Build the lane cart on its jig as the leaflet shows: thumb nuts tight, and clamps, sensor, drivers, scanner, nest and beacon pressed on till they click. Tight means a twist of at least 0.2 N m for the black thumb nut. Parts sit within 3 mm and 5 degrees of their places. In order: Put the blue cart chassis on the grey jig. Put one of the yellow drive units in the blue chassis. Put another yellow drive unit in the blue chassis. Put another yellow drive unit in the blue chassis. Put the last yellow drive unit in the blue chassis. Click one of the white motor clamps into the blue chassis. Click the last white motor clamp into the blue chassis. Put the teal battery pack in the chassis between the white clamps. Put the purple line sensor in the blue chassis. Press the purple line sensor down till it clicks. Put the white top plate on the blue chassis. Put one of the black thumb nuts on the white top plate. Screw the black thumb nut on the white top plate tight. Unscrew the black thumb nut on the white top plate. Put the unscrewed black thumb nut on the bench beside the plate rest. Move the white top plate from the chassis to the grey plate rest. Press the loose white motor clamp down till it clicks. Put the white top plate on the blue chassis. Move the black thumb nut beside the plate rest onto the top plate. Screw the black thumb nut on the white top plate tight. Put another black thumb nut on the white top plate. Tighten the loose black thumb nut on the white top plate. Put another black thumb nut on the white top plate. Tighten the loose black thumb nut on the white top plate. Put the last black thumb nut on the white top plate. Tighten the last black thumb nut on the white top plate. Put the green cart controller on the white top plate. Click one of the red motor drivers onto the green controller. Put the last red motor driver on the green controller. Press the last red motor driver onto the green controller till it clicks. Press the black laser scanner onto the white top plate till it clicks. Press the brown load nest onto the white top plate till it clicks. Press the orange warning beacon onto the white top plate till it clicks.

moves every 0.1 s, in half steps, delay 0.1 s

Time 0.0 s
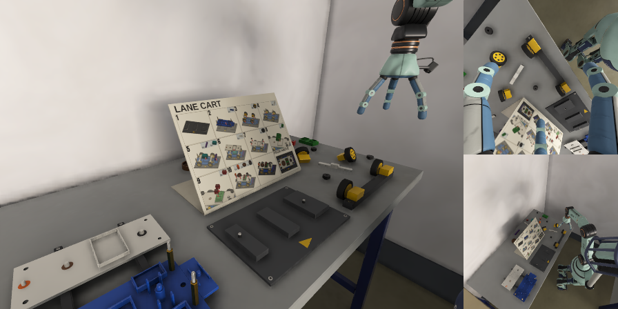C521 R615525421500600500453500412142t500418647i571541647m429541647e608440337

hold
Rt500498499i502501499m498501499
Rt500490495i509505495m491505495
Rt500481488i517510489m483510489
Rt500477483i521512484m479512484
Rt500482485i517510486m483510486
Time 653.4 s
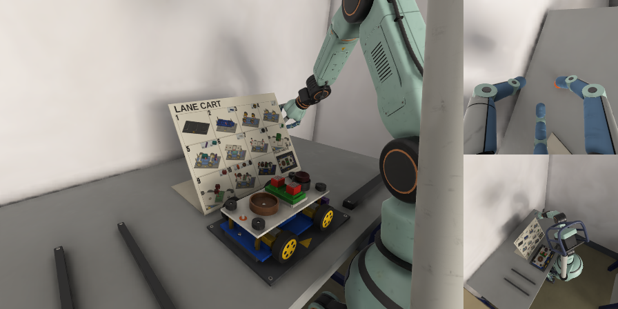C521 R556555508465570562534571439056t500464646i531518646m469518646e577460399

R494492511471500484500
R496494509471500484500
R496496511467500481500
R493498515458500477500
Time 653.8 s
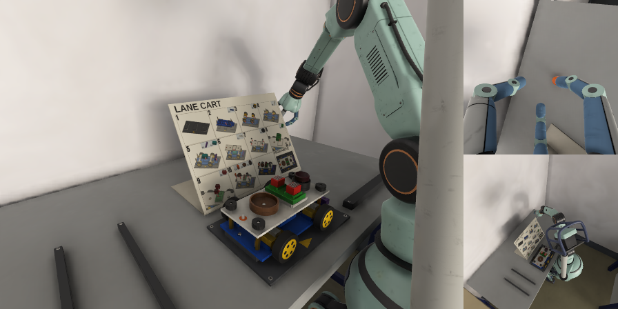C521 R554554510474585546541553426056t500464646i531518646m469518646e575463403

R492506517452502474500
R497524514452502474500
R496530507458500477500
R497526504471500484500
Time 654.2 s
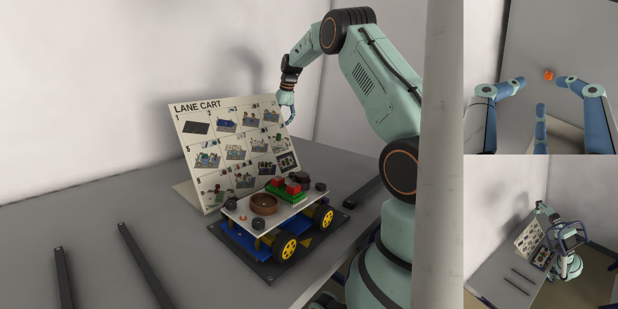C521 R554556512491599515547517413056t500464646i531518646m469518646e572479418

R498516500484500490500
hold
R500502500
hold
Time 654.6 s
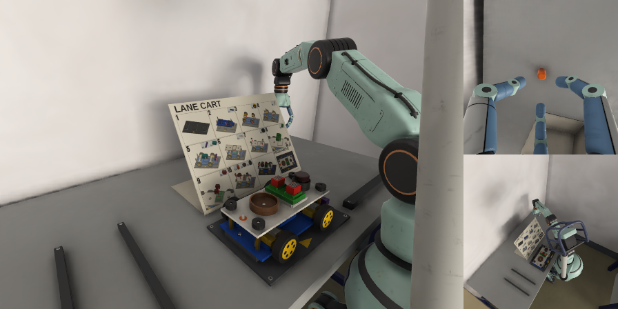C521 R554559512500600500548500412056t500464646i531518646m469518646e570491427

hold
hold
R500484500500484500500t500504500i496498500m504498500
R500472500500468500500
R500482498500464500500t500504500i496498500m504498500
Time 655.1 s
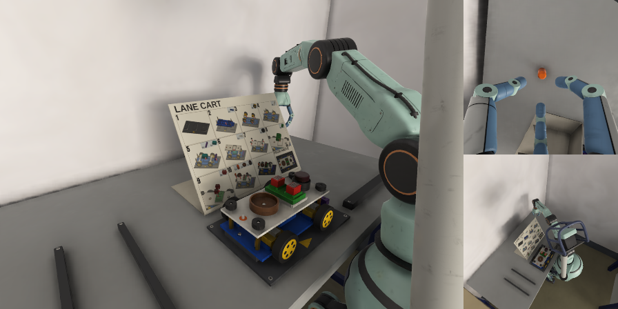C521 R554557512499600500555500416052t500466646i530517646m470517646e570491427

R500500498500462500500t500504500i496498500m504498500
R500512500500462500500t500502500i499499500m501500500
R500518500500466500500t500503500i496497499m505497499
R500530498500468500500i498499500m502499500
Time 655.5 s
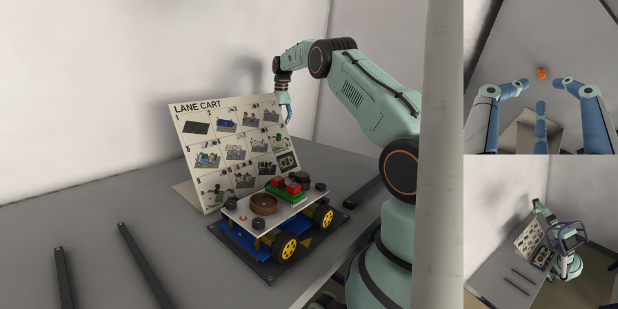C521 R554557512500600500576500435044t500470646i526515646m474515646e570491427

R500540498500468500500t500504499i494497498m506496498
R500534500500478500500t500499500i501500500m499500500
R500522500500488500500t500504499i495497499m505497499
R500510500500494500500t500499501i502501501m498501501
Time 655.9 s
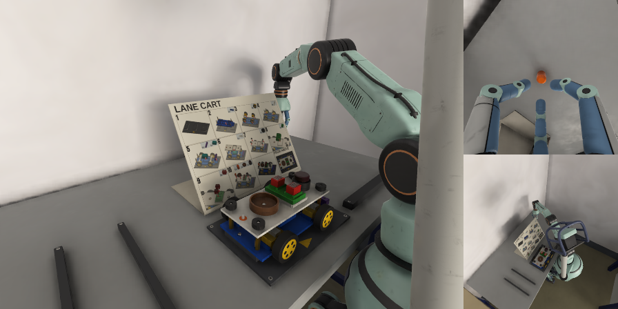C521 R554565512500600500587500451037t500472646i523513645m478513645e570492427

hold
Rm497502501
Ri501501501
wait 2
R500522500
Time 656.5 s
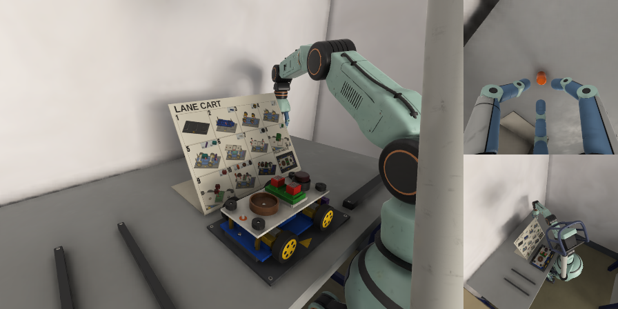C521 R554565512500600500588500452040t500472647i524514647m476514646e569492427

R500544500500500498500
R500550498
R500546498
R500532500
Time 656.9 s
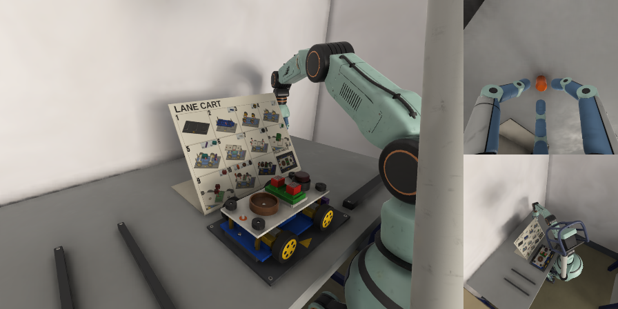C521 R554573512501600500588499452040t500472647i524514647m476514646e569494428

R500520500
R500510500
hold
hold
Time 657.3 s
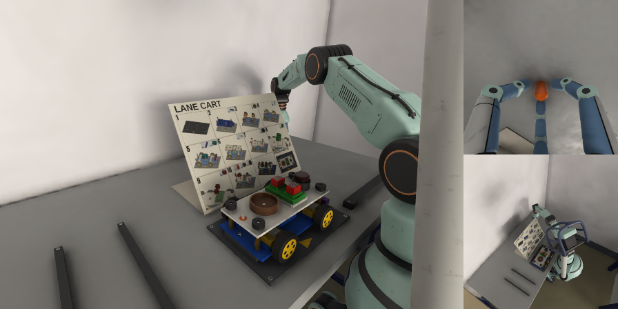C521 R554578512500600500588500452040t500472647i524514647m476514646e569495429

Rt500505500i495497500m504498500
hold
Rt500505500m504498500
Rt500505500i495497500m504498500
Rt500505500i495497500m504498500
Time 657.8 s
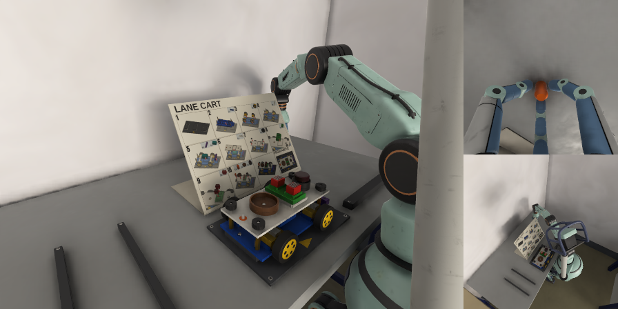C521 R554578512500600500588500452031t500477647i520512647m479512646e569495429

Rt500505500i495497500m504497500
Rt500505500i495497500m504497500
Rt500505500i495497500m504497500
Rt500501499i498499499m501499499
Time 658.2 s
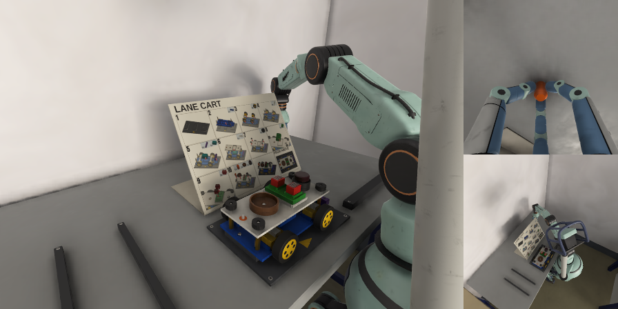C521 R554578512500600500588500452020t500482647i515509647m484509647e569495429

Rt500510495i487492492m512493493
Rt500519489i476486483m523487484
Rt500525485i470482476m530483478
R500496500i471483477
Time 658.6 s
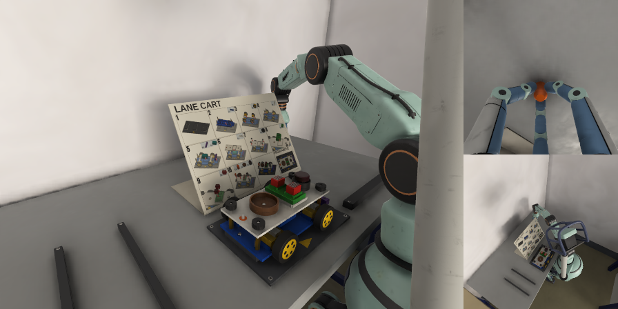C521 R554578512500600500588500452016t500484646i513508646m485509646e569495429

R500470500500496500500
R501438494500488500500m528483479
R506410473500468500500
R511396449500448500500
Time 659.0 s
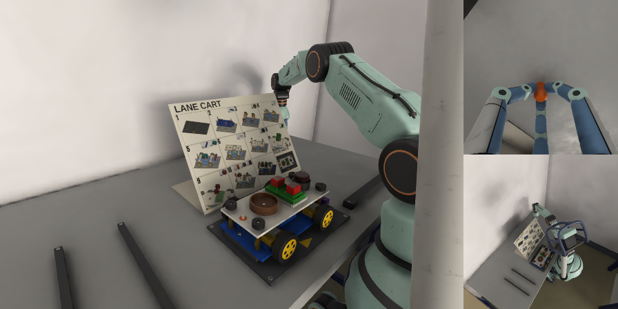C521 R554569510500600500591500459015t500485646i513507646m486509645e569488425

R515392430500432500500
R517398418498422500500
R518400412498418500500
R517404410498420500500
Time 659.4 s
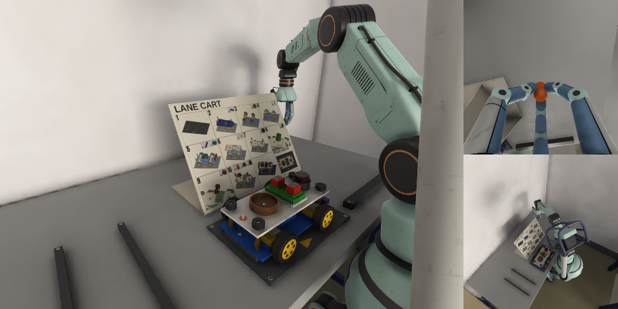C521 R557549497500600501600500503015t500485646i513507646m486509645e571472412

R506414401498426498500
R496430393498438498500
R479458383496456499500
R466484378496472499500
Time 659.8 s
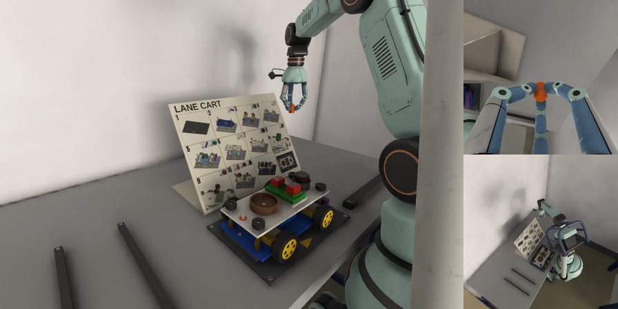C521 R558531476501600502584498554015t500485646i513507646m486509645e573455390

R454502376498486500500
R448514377
R448522379
R447522381
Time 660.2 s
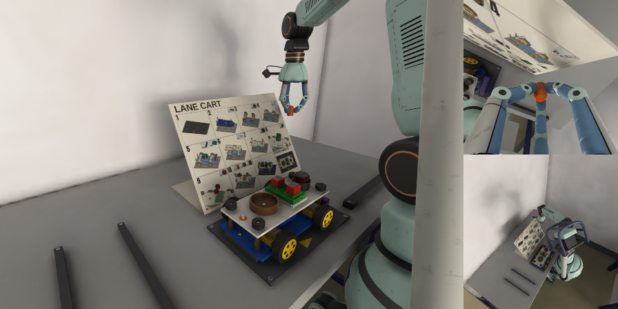C521 R549530449501600502576498565015t500485646i513507646m486509645e575447368

R448522379
R447522381
R447522383
R447522381
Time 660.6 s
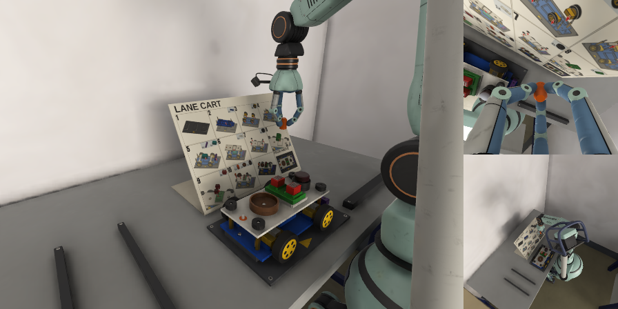C521 R538535423501600502576498565015t500485646i513507646m486509645e583444354

R448522379
R447520381498500502500
R446522378
R446522378
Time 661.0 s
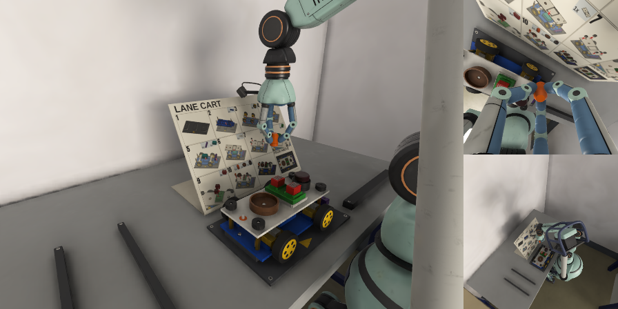C521 R527540397501600502576498565015t500485646i513507646m486509645e592443351

R447522381i471484478m527482479
R447522381
R446524376
R449526383
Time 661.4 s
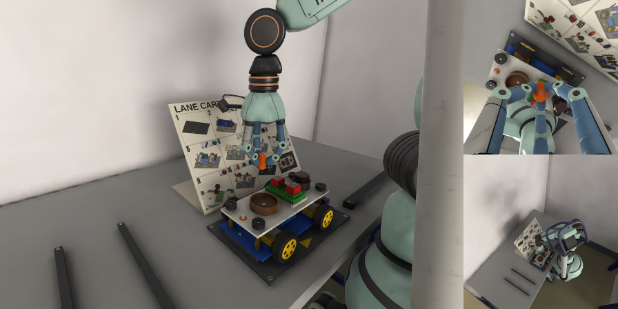C521 R516544371501600502576498565015t500485646i512507646m485508645e592444358

R458536405
R473546435
R485542464
R495528487
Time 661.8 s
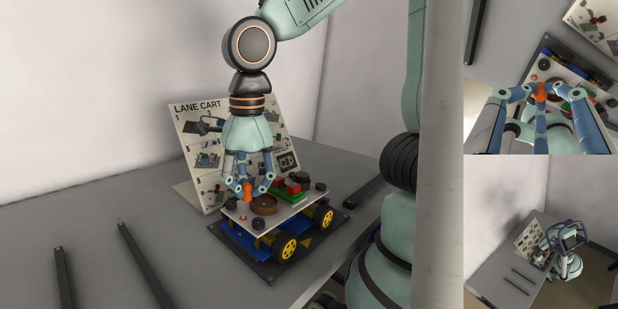C521 R507552351501600502576498565015t500485646i512507646m485508645e580445361

R498514498
R500504500
hold
hold
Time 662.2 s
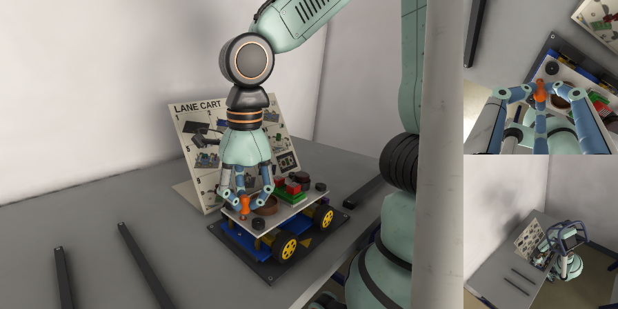C521 R506556349501600501576499565015t500485646i512507646m485508645e577445361

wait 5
R498502500500500502500
R498506500499500504500
R498508502499500504500
R498506502
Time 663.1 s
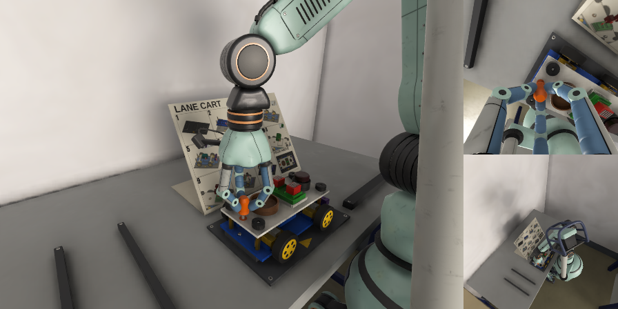C521 R506557349499600500576500565015t500485646i512507646m485508645e577445361

R500506500
R500508500
R500510500
R500512500
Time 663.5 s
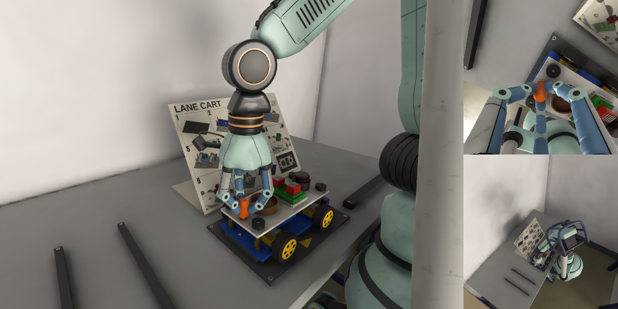C521 R506558349498600500576501565015t500485646i512507646m485508645e576445361

R500512500
R500510500
R500512500
R500516500
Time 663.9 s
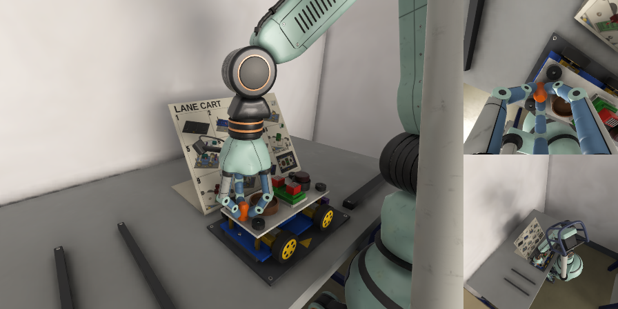C521 R506560349498600500576501565015t500485646i512508646m485508645e575445361

R500520500
R500524500i472483478m529484479
R500528500
R498500500500500500500
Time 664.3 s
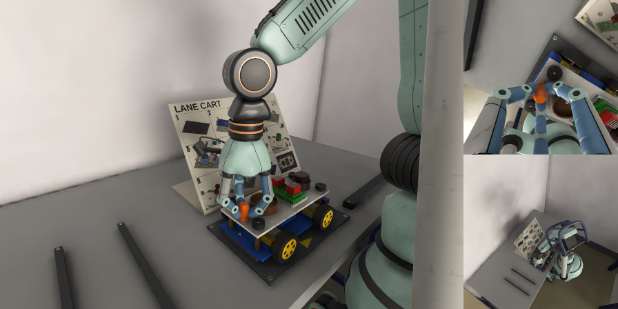C521 R506561349498600500576502565014t500485645i512508645m485509645e575445361

hold
hold
R500502500
hold
hold
R500500500
R500496500
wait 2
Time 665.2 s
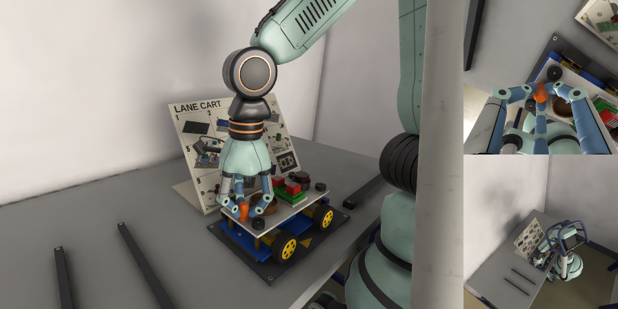C521 R506560349498600500576502565015t500485645i512508646m485509645e575445361

R500500500
hold
R500502500
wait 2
R500500500t500512494i484490491m516491492
Rt500501500i499500500m501500500
Rt500498500i502501500m498501500
Rt500496500i503502500m497502500
Rt500496499i503502499m497502499
hold
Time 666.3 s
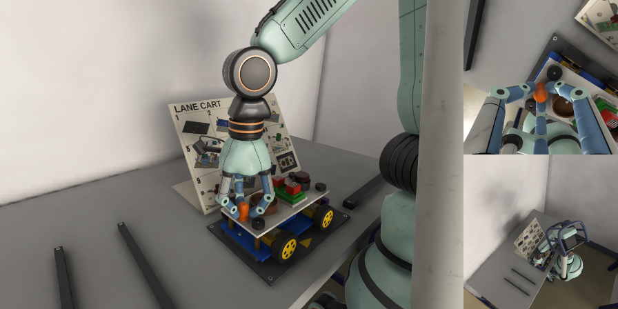C521 R506560349498600500576502565022t500482646i515510646m483511645e575445361

Rt500497500i504502500m499500500
Rt500497501m499500501
Ri503501501
R500498500t500498501m499500501
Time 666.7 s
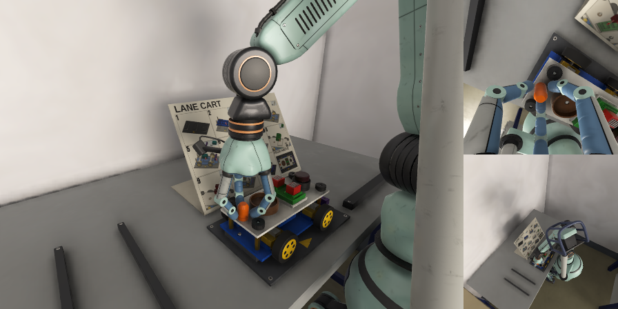C521 R506560349498600500576502565028t500478646i519512646m481511645e575445361

Ri502500501
R500496500
R500488500m499500500
R500474500
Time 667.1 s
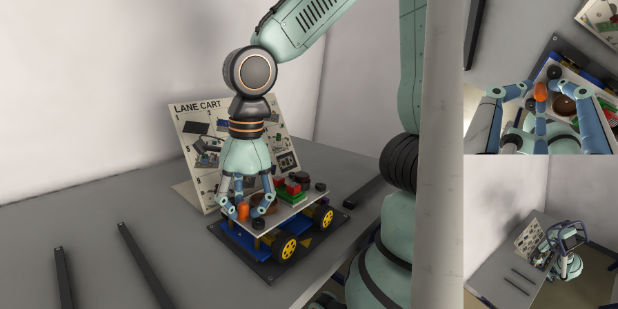C521 R506559349498600500576502565031t500477647i520512647m480511646e576445361

R500466500
R500464500
R500474500
R500488500
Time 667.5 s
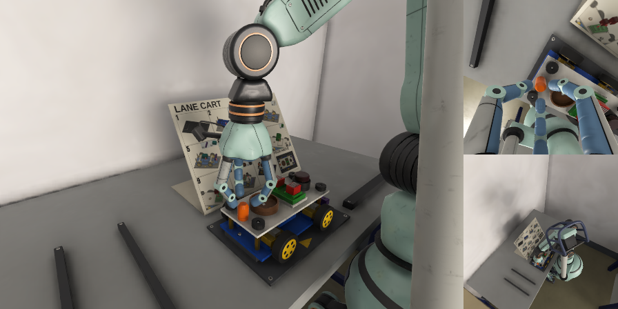C521 R506552349498600500576502565031t500477647i521512647m479512646e581445361

R500498500
hold
hold
R500478500t500488500i510506500m490506500
R500454500t500476500i521512500m480512500
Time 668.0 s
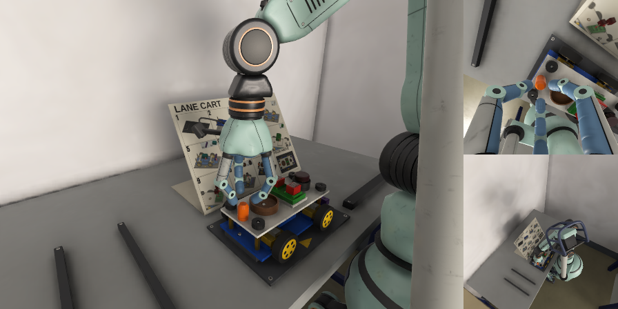C521 R506552349498600500576502565031t500477647i521512647m479512646e581445361

R502436500t500476500i521512500m479512501
R502424500m486509500
R500434500
R498448500
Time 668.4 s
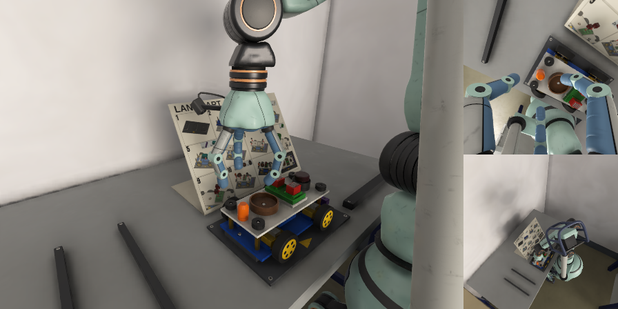C521 R506538349497600500576502565079t500452647i541523647m459523647e588444362

R498468500
R496484499
hold
hold
